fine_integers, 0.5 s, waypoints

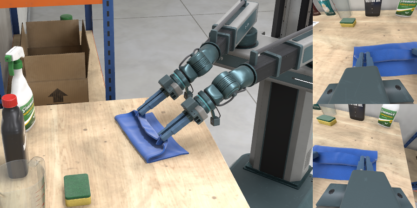R 719 -190 950, 72 -44 -53, -52 -86 0, 4. L 803 -52 950, 72 -44 -53, -52 -85 0, 8. Camera 1898 641 1786, -73 -48 -49, -56 83 2
71850,-18955,94990,24491,-6813,13504,438,80280,-5222,95042,24457,-6864,13546,764

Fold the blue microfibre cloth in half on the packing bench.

71460,-18735,94990,24556,-6843,13420,0,79778,-4837,95042,24538,-6872,13465,660
